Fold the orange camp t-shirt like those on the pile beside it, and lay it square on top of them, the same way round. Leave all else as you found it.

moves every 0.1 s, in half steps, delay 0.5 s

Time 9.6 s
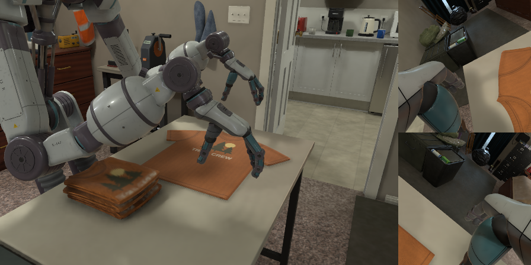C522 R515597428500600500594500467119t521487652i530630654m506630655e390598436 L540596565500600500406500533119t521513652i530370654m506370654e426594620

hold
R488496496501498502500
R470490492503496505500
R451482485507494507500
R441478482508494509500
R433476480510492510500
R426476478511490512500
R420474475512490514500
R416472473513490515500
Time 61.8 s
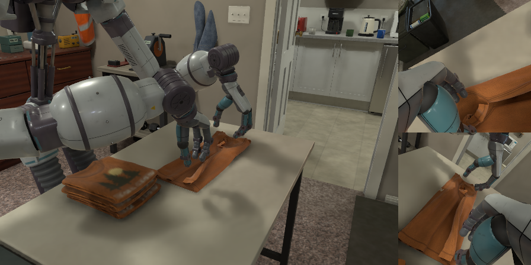C522 R492606452500600500555500583028t522534653i530582655m506583655e380563381 L522609516467594512412465533061t521482653i530401655m505401655e451591601

L493514500
L493514500
L492514498
L491516501
L489516502
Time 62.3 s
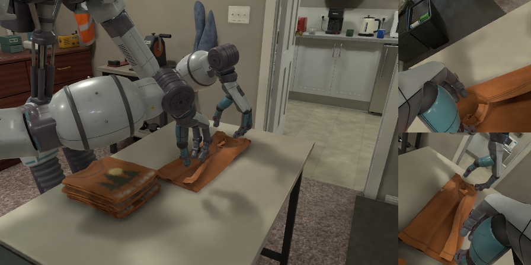C522 R492606452500600500555500583028t522534653i530582655m506583655e379562381 L522609516468594512412465533061t521482653i530401655m505401655e450591601

L488516503
L486514505
L485514506
L484514509
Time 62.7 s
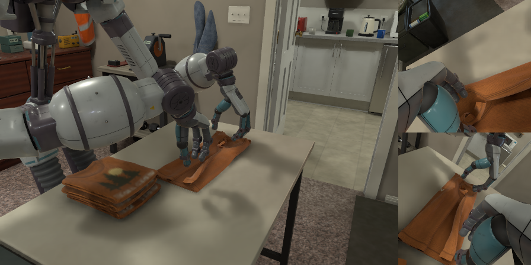C522 R492606452500600500555500583028t522534653i530582655m506583655e379562381 L521612516467594512412465533061t521482653i530401655m505401655e448592602

L482514510
L479512512
L476510511
L475508513
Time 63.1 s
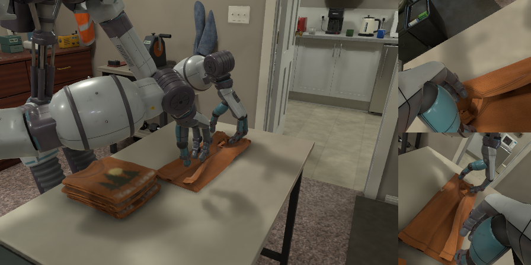C522 R492606452500600500555500583028t522534653i530582655m506583655e379562381 L518615516467594512412465533061t521482653i530401655m505401655e446593603

L474508511
L474504511
L474504511
L472504512
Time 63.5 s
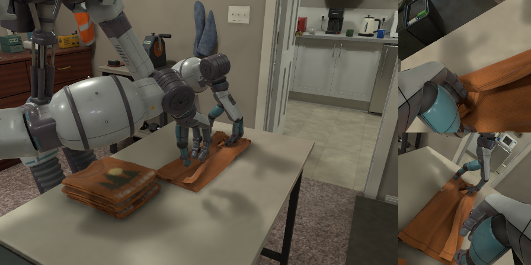C522 R492606452500600500555500583028t522534653i530582655m506583655e379562381 L515617518467594512412465533061t521482653i530401655m505401655e442594606

L472502509
L474500508
L477502509e488498518
L480502509
